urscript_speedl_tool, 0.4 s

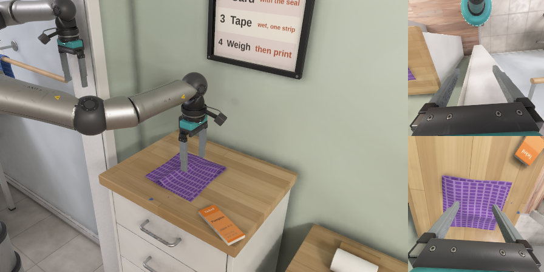R -18 535 833, 0 100 0, -54 0 -84, 80. L -424 397 1099, 0 100 0, -82 0 58, 80. Camera 1617, 1 48 88, 100 -3 0

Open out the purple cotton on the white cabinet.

speedl(in_tool([-0.001, 0.002, 0.065, 0.01, 0.00, 0.01]), a=5) # right
rq_move(45) # right
speedl(in_tool([0.000, 0.000, 0.000, 0.00, 0.00, 0.00]), a=5) # left
rq_move(0) # left
